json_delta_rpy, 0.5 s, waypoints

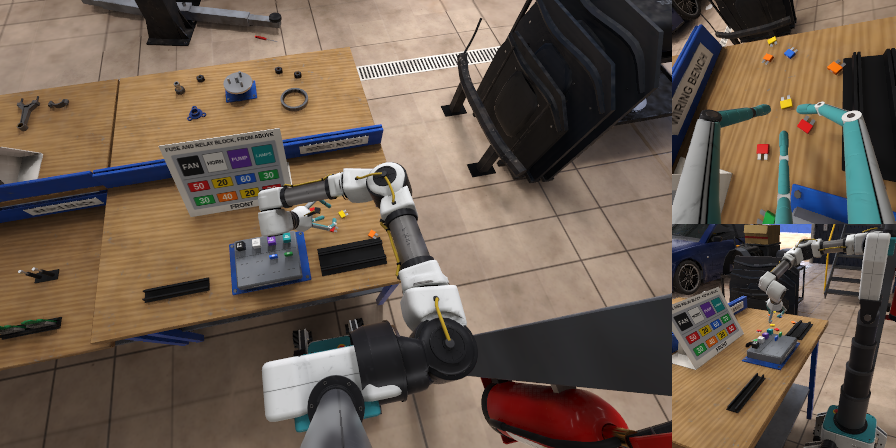R 538 -74 90, 34 -60 -72, -79 23 -57, 46, tips 0 -30 200, 25 15 199, -25 14 200. Base. Camera 36 -14 1135, 40 -7 -91, -18 -98 0

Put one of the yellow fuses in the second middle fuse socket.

{"arm": {"position": {"x": 24.1, "y": -46.0, "z": -49.8}, "rotation": {"roll": 13.1, "pitch": -22.0, "yaw": -36.4}, "thumb": {"thumb_x": 0.0, "thumb_y": 0.1, "thumb_z": 0.0}, "index": {"index_x": -0.3, "index_y": -0.2, "index_z": 0.1}, "middle": {"middle_x": 0.1, "middle_y": -0.2, "middle_z": -0.1}}, "base": {"forward": 0.0, "left": -0.2, "turn_left": 0.0}}
